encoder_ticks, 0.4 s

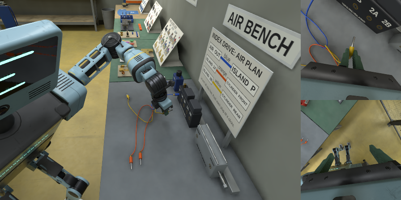R joints 19 146 51 85 143 -108 38, 426 -259 377, 0 0 -100, 0 -100 0, 110. L joints 11 118 21 111 92 -75 89, 498 476 79, 19 28 -94, 82 -58 -1, 12. Torso joints 263. Base. Camera 653 -138 672, -28 72 -64, 92 39 4
2263,3706,2626,3012,3681,822,2480,110,2175,3391,2292,3309,3091,1189,3059,12,263,0,0,2048

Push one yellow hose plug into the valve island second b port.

2263,3706,2626,3013,3681,822,2480,110,2083,3420,2344,3232,3109,1287,2848,1,263,0,0,2048
